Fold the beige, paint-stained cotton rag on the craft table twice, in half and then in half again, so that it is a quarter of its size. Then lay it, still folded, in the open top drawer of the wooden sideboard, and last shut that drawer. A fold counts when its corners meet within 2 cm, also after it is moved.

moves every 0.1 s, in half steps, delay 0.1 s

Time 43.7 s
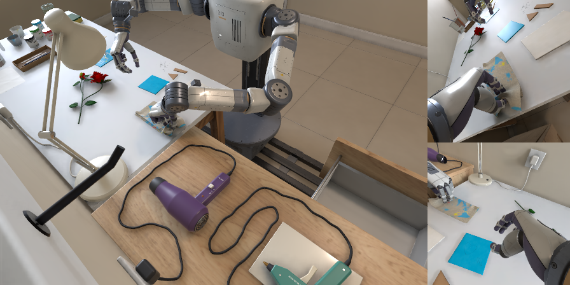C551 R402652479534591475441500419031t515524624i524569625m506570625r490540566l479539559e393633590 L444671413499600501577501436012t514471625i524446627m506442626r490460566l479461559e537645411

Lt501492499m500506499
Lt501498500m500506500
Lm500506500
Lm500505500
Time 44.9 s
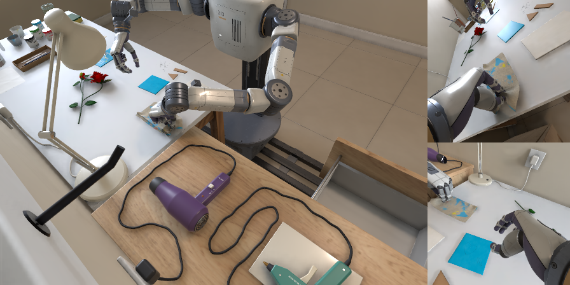C551 R402652479534591475441500419031t515524624i524569625m506570625r490540566l479539559e393633590 L444671413499600501577502436000t514465624i524452625m508451625r490460561l479460555e537646411

L503500500l500499498
L506486500t503478492m499510495r500499498l500499498
L510460499r500499498l500499498
L517432501
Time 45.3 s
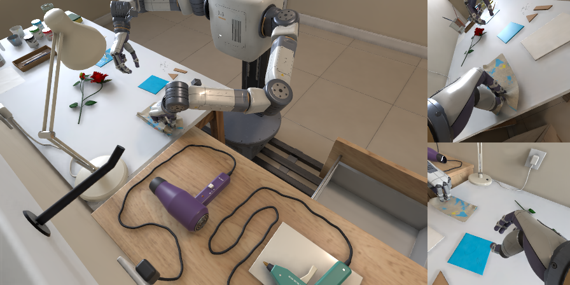C551 R402652478535590475441500419031t515524624i524569625m506570625r490540566l479539559e393633590 L445669413499600501577501436000t513464624i525453625m507450625r490460558l478459552e537645411

L523416501t504478492i496509496r500499499l500499499e507458490
L524410502e507450490
L525412501r499498499
L530414502
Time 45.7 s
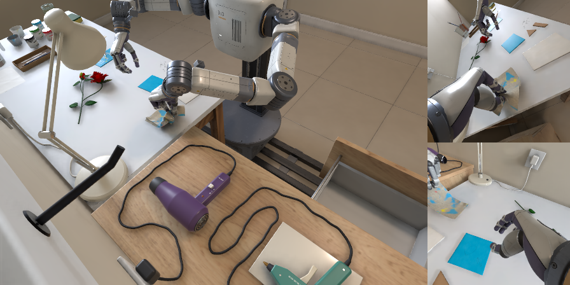C551 R402652478534590475441500419031t515524624i524569625m506570625r490540566l479539559e393633590 L449652413499600501577502436000t514464624i525453625m507451625r490459556l478458551e539637409

L537416501
L544420503
L549428503
L554438502500502500500
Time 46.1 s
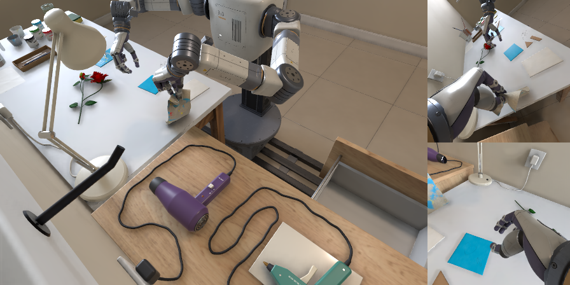C551 R402652478535590475441500419031t515524624i524569625m506570625r490540566l479539559e393632590 L458634413499600501577502436000t514464624i525453625m507450625r490457556l478458551e542629408

L557454502
L559472502
L554486502501502499500e541492494
Re500498500 L540492501
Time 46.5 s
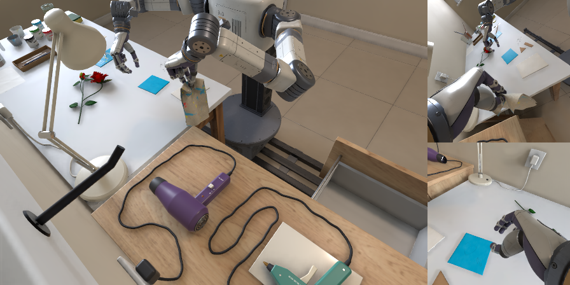C551 R402652478535590475441500419031t515524624i524569625m506570625r490540566l479539559e393632590 L470625414498600501576502435000t514464624i525453625m507450625r490457556l478458551e549626407

L524496502500502500500
hold
hold
hold
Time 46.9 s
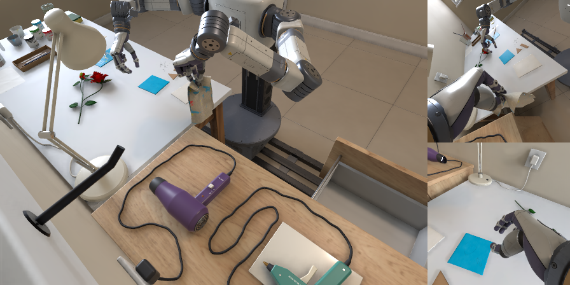C551 R402652478534590475441500419031t515524624i524569625m506570625r490540566l479539559e393632591 L474624414498600501576502435000t514464624i525453625m507450625r490457556l478458551e554626406

hold
hold
hold
hold
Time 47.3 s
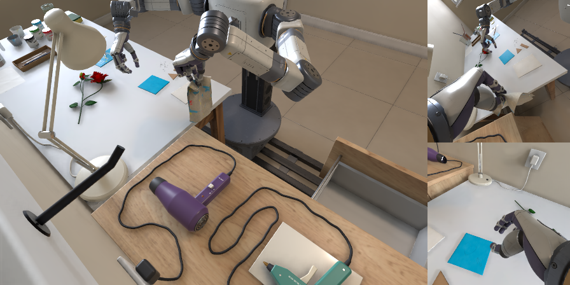C551 R402652478534591475441500419031t515524624i524569625m506570625r490540566l479539559e393632591 L474624414499600501576502435000t514464624i525453625m507450625r490457556l478458551e554626406

hold
hold
hold
hold
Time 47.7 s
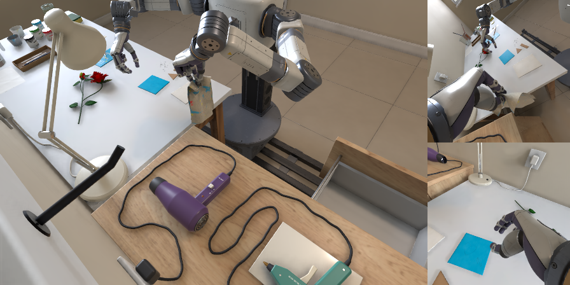C551 R402652478534591475441500419031t515524624i524569625m506570625r490540566l479539559e393632591 L474624414499600501576502435000t514464624i525453625m507450625r490457556l478458551e554626406

hold
hold
hold
hold
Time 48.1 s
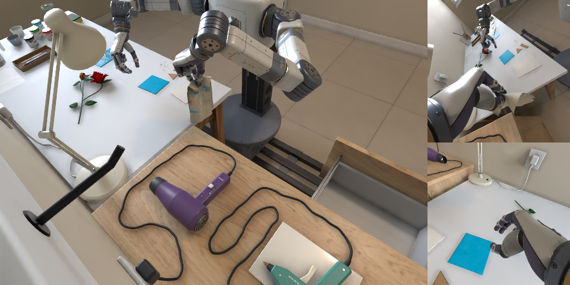C551 R402652478534590475441500419031t515524624i524569625m506570625r490540566l479539559e393632591 L474624414499600501576502435000t514464624i525453625m507450625r490457556l478458551e554626406

hold
hold
hold
hold
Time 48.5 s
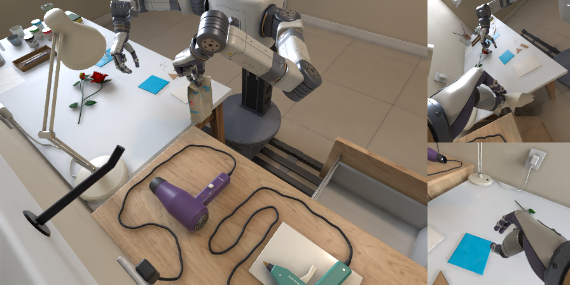C551 R402652478534591475441500419031t515524624i524569625m506570625r490540566l479539559e393632591 L474624414499600501576502435000t514464624i525453625m507450625r490457556l478458551e554626406

hold
hold
hold
hold
L500516500
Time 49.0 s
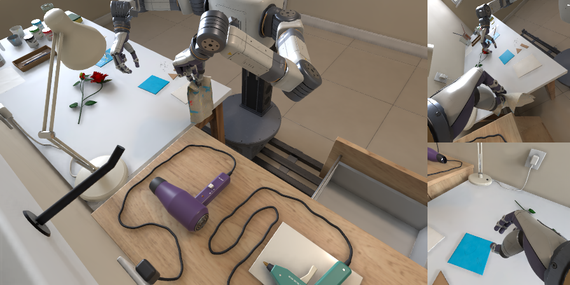C551 R402652478534591475441500419031t515524624i524569625m506570625r490540566l479539559e393632591 L474624414499600501576502435000t514464624i525453625m507450625r490457556l478458551e554626406

L500532500
L496548501
L488554508
L471546522
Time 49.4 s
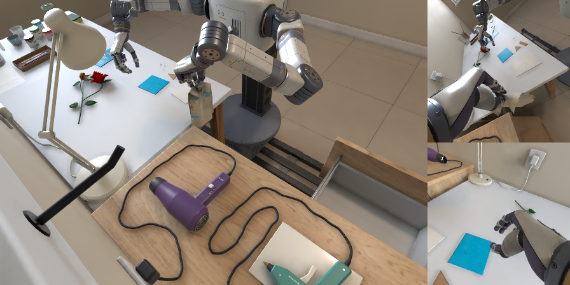C551 R402652478534591475441500419031t515524624i524569625m506570625r490540566l479539559e393632591 L474632415499600501576502435000t514464624i525453625m507450625r490457556l478458551e556629406

L454532533e472510502
L441524536e459500503
L435520536
L432522533500500500500
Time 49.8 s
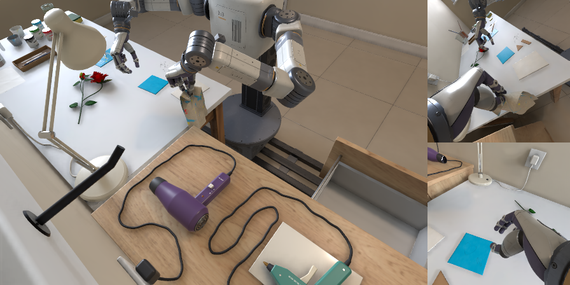C551 R402652478534590475441500419031t515524624i524569625m506570625r490540566l479539559e393633590 L464639421499600501576501435000t514464624i525453625m507450625r490457556l478458551e551632407

L430526533
L430528533
L431528535
L432530536
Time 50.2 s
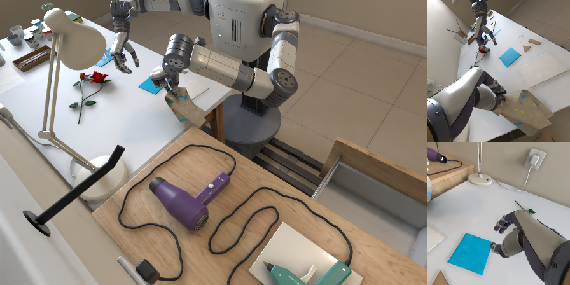C551 R402652478534591475441500419031t515524624i524569625m506570625r490540566l479539559e393633590 L449645428499600501576501434000t514464624i525453625m507450625r490457556l478458551e539634409

L435528536
L438526536
L447520534e458498517
L459516530
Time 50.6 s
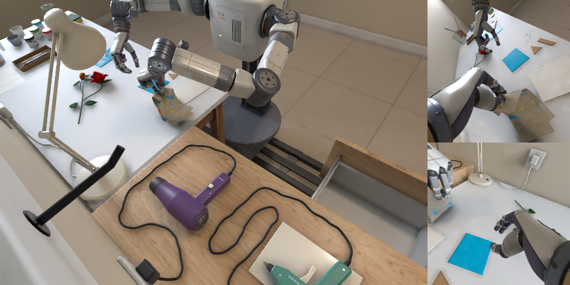C551 R402652478534591475441500419031t515524624i524569625m506570625r490540566l479539559e393633590 L435650436499600501576501434000t514464624i525453625m507450625r490457556l478458551e527635413

L472508520
L486506511
hold
hold
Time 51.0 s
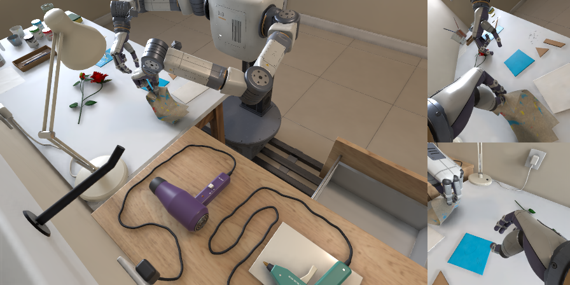C551 R402652478534591475441500419031t515524624i524569625m506570625r490540566l479539559e393633590 L430652440499600501576501435000t514464624i525453625m507450625r490457556l478458551e521635415

hold
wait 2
Rt500497501i500505502m500496498
Rt499486502i497517502m499483487
Rt499473500i496528500m499474467
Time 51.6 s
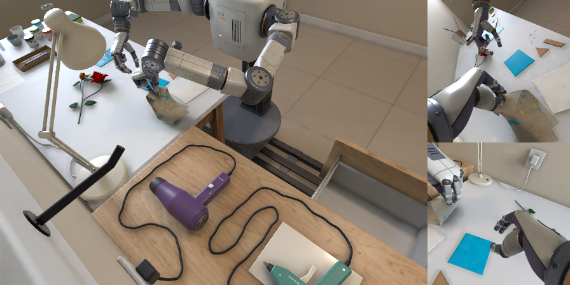C551 R402652478534590475441500419032t515523625i524571626m506569625r490540566l479539559e393633590 L430652439499600501576502435000t514464624i525453625m507450625r490457556l478458551e521635415

Rt500470498i493529497m500481462
Rt501478497i494519496m501492466
Rm501498484
Rm500499494
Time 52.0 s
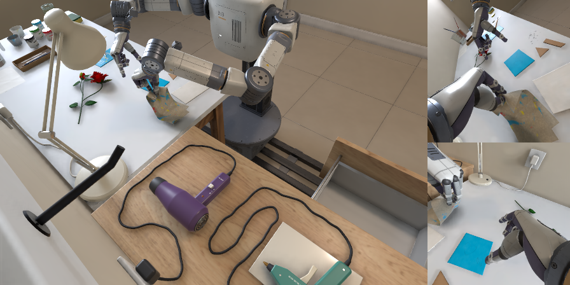C551 R402652478534590475441500419067t515492624i517604625m506544583r490540566l479539559e393633590 L430652439499600501576502435000t514464624i525453625m507450625r490457556l478458551e521635415

Rm500500497
R501500499501500501500t500505501i500494502m500501497
R510500499501496504500t500511501i500488502
R521500496501492510500t500514501i500489501
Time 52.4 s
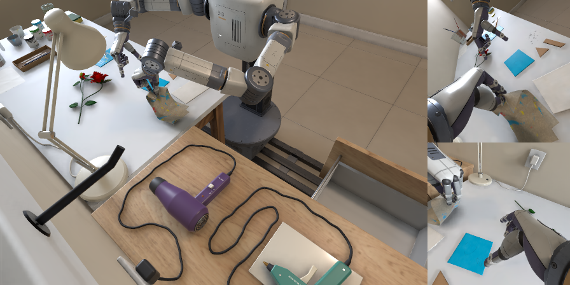C551 R402652478534591476441500419067t515491624i515602625m506544575r490540566l479539559e393633590 L430652439499600501576501435000t514464624i525453625m507450625r490457556l478458551e521635415

R540500493504488519500t500512500i500489500
R557500490505484526500t500511500i500490500
R565500488505480531500t500512500i500488500
R568502488506478533500t500513500i500489500
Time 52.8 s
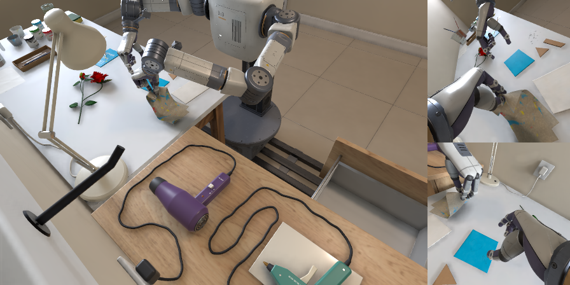C551 R411652477522596481450494413043t515507625i515587626m506544574r490540566l479539559e392632586 L430652439499600501576501435000t514464624i525453625m507450625r490457556l478458551e521635415

R570502489508478531500t500511500i500489500
R570502489506478533500t500509500i500488500
R570502489506478533500t500508500i500488500
R568502488506478530500t500509500i500494500
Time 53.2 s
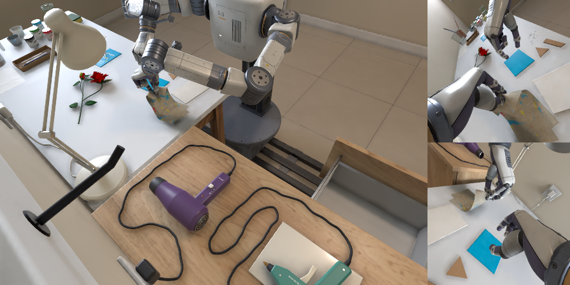C551 R425653475500599487468487406022t515521625i516572626m506544574r490540566l479539559e389631574 L430652439499600501576501435000t514464624i525453625m507450625r490457556l478458551e521635415

R567504481505478531500t500503500i500495500
R564508475506478533500t500504500
R560508465506480533500t500503499i500494499m500500499
R558510456508480531500t499502500i499499500m501500500
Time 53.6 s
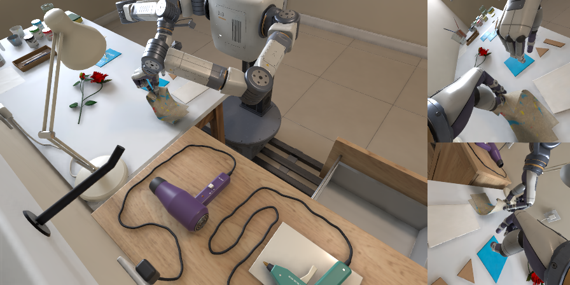C551 R438654471479597489486486402013t515527625i516565626m506544574r490540566l479539559e389629556 L430652439499600501576501435000t514464624i525453625m507450625r490457556l478458551e521635415

R555512451506478533500i499501500m500500501
R554514449506478533500m500500501
R554514449506478533500
R553514448505478531500
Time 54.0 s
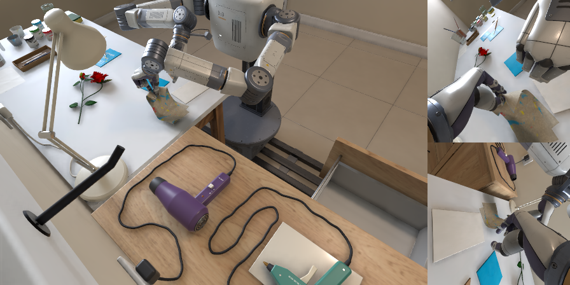C551 R449656461458590489505490401011t515528625i515565626m506544575r490540566l479539559e395625534 L430652439499600501576501435000t514464624i525453625m507450625r490457556l478458551e521635415

R544516450505480528500
R535516453505484523500
R523518457502488517500
R514518457502492511500
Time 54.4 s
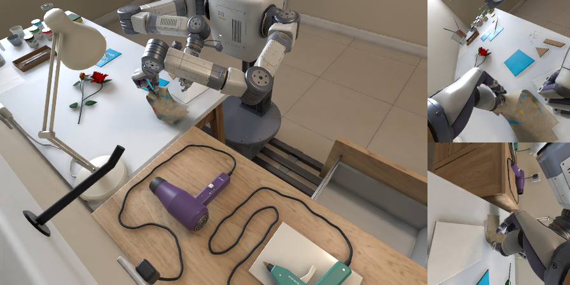C551 R457659450443581485519496402012t515528625i515565626m506544575r490540566l479539559e404621517 L430652439499600501576501435000t514464624i525453625m507450625r490457556l478458551e521635415

R507518458500494508500
R505520459500494508500
R505520462501494507500
R504516463501494507500
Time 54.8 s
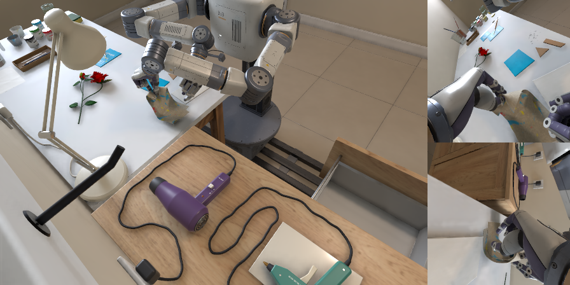C551 R459663441438576483524498403012t515528625i515565626m506544575r490540566l479539559e408622511 L430652439499600501576501435000t514464624i525453625m507450625r490457556l478458551e521635415

R504512472500496506500
R502510482501498504500
hold
R500500497
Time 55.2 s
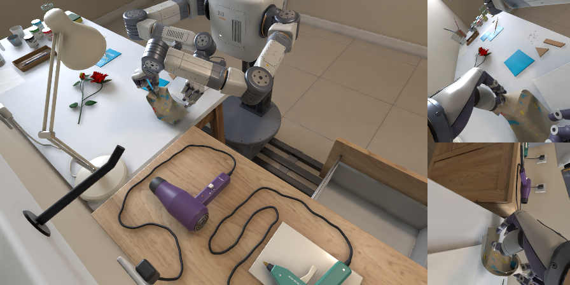C551 R460666436435574483526501404012t515528625i515565626m506544575r490540566l479539559e411622507 L430652439499600501576501435000t514464624i525453625m507450625r490457556l478458551e521635415

hold
hold
R499510499499498499500
R496520498497498500500
R494526500497498500500
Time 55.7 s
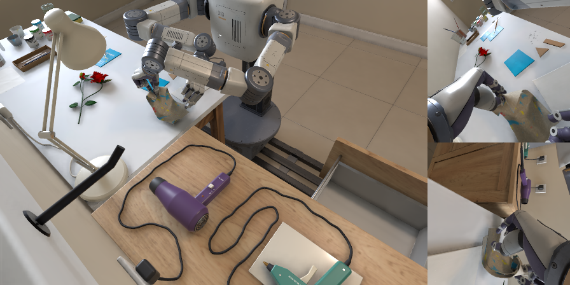C551 R459667435436574481527500404012t515528625i515565626m506544575r490540566l479539559e411622507 L430652439499600501576502435000t514464624i525453625m507450625r490457556l478458551e521635415

R496526498
R499522499499498499500
R499516499
hold
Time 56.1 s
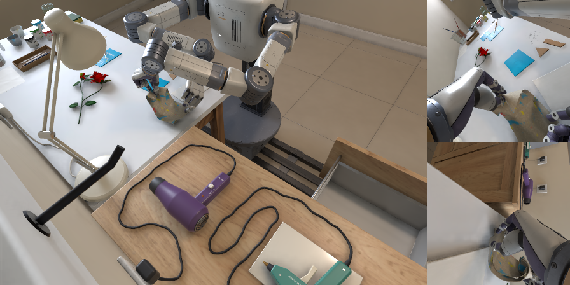C551 R459672435436574480528498404011t514528625i515565626m506544575r490540566l479539559e410625508 L430652439499600501576502435000t514464624i525453625m507450625r490457556l478458551e521635415

Rt502500500
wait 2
R500504500t502506500i501494500
R500506500503500500500
Rt502506500i501493500
R499506501t501506499i501491499
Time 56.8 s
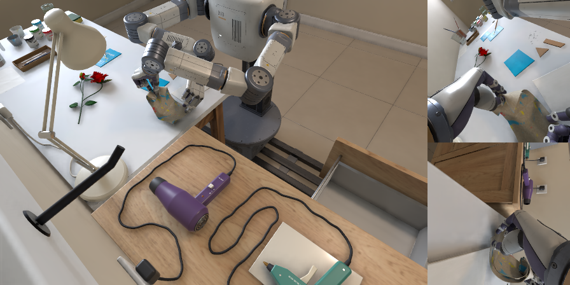C551 R459672435436574480529498404008t514532625i515564626m506544575r490540566l479539559e410626508 L430652440499600501576501435000t514464624i525453625m507450625r490457556l478458551e521635415

Rt501505500i501491499
Rt501505500i502490499
Rt500504500i501490499
Rt500505500i502490498
